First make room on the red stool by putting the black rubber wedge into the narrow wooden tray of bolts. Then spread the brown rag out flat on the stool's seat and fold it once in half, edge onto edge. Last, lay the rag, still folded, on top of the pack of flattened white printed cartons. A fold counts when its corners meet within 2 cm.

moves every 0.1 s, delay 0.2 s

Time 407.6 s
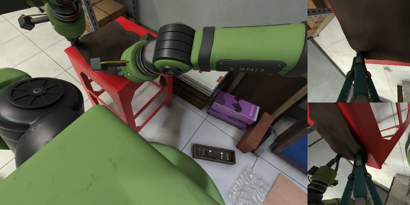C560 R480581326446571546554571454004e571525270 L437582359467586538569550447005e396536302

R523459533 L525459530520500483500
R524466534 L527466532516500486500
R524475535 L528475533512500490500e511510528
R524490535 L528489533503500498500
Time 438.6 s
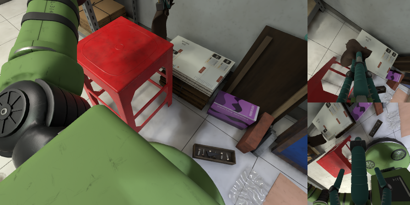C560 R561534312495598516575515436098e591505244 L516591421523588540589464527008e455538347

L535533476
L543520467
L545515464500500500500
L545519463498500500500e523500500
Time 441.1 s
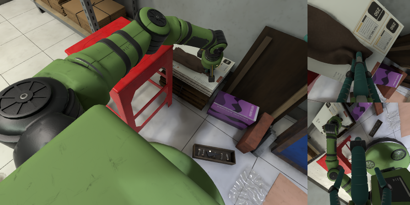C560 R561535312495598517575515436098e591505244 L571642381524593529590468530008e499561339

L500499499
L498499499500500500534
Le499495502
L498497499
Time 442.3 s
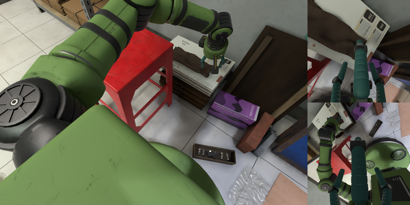C560 R561534312494598516575515436098e590505244 L567623376524593529590467530075e490547344

L481453478
L485462482
L490477489
hold
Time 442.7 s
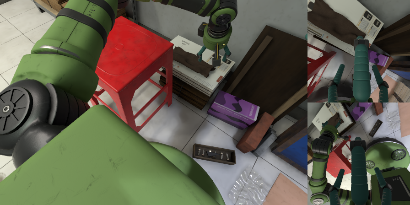C560 R561534312494598516575515436098e590504244 L560604368524593529590467530090e479533345

L498496498
hold
hold
hold
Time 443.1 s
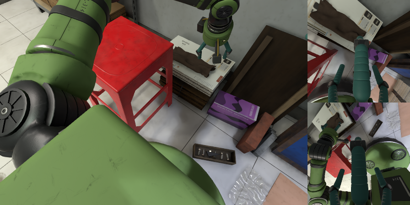C560 R561534312495598516575515436098e590504244 L558601367524593528590468530090e477532345

L502509508502500501500e506500499
L504518518504500502500
L506531529507500504500
L507539537508500505500
L508544542509501506500
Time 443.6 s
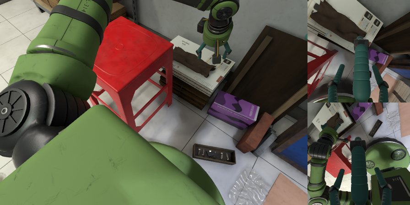C560 R561534312495598516575515436098e591504244 L559605370522593530590468530090e480533345

L509546544510501506500
L509546544510501506500
L509544542510500506500
L507537536509500505500
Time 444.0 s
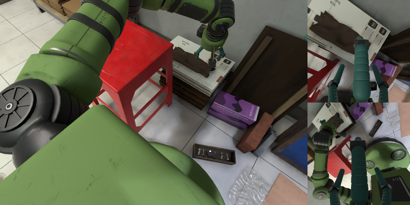C560 R561534312495598516575515436098e591505244 L562618383517591539592472526090e490544344

L505529528508500504500
L503518517
L502509509
hold
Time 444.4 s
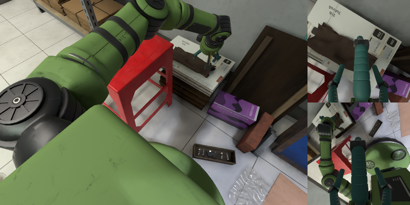C560 R561534312495598516575515436098e591505244 L564630394512588547594475524090e499554340

hold
hold
hold
L497513500500493500500
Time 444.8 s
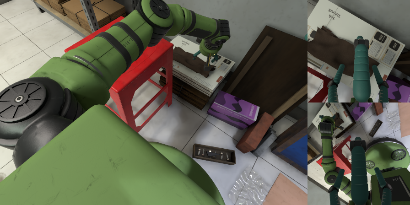C560 R561534312495598516575515436098e591505244 L564631395511587548594475523090e500555339

L495526500500488500500
L495534500500488501500
L497533500500492501500
L498524500
L500516500500499500500
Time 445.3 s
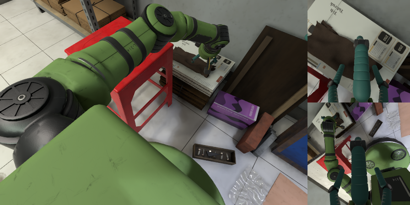C560 R561534312495598516575515436098e591505244 L563639395506587549591475533090e504562335

L500510499500502500500
L502509499500504500500e502503499
L503509499500506500500e501501500
L504509499500507500500
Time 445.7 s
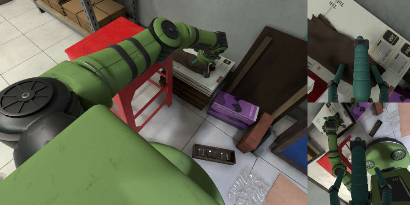C560 R561534312495598517575515436098e591505244 L564642396506587549591475534090e506565334

L504508499500508500500
L504508498500507500500
L503507498500505500500
L502507498
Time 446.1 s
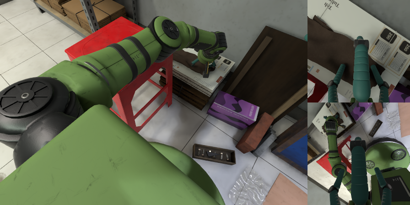C560 R561534312495598517575515436098e591505244 L565642396509587549593475527089e506564335

hold
hold
L500505499
L500502499
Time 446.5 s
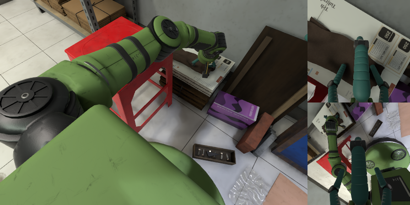C560 R561534312495598517575515436098e591505244 L565643396510587549594475525088e506564335

L500491499
L500480497
L497469492499498499500
L494461484498495498505
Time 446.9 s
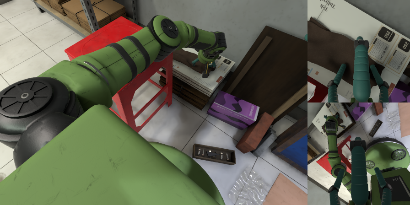C560 R561534313495598516575515436098e591505244 L565642395510587548594475525088e504562336

Re500500501 L490456474495492496500e474455517
L488451467494490495504e471451515
L486446463493489495500e470451512
L485447462494489496500e472456508
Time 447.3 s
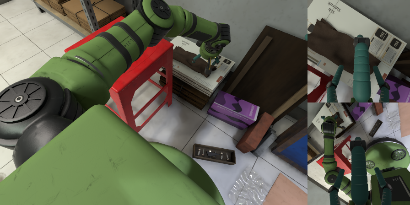C560 R561534312494598516575515436098e591505244 L564632391510587547592474528095e499553340

L487453467494490496500e476464505
L489463473495492497500
L493477483496494498500
hold
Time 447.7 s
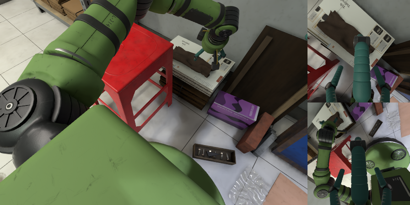C560 R561534312494598516575515436098e591505244 L559613379510590543586471542099e488536343

hold
L500499499
hold
hold
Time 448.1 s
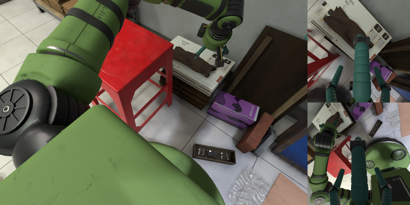C560 R561534312495598516575515436098e591505244 L558609376509591541584471546099e487535343

hold
hold
hold
hold
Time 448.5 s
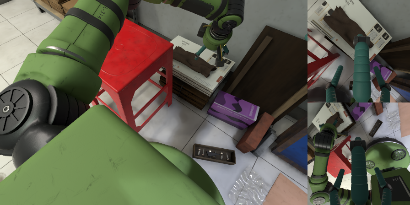C560 R561534312495598516575515436098e591505244 L558609376509591540584471546099e487534343

hold
hold
hold
hold
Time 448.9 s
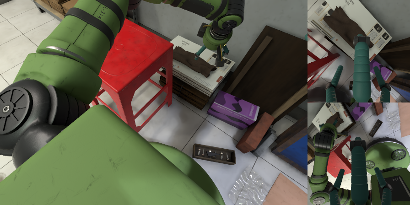C560 R561534312495598516575515436098e591505244 L558609376509591540584471546099e487534343

done
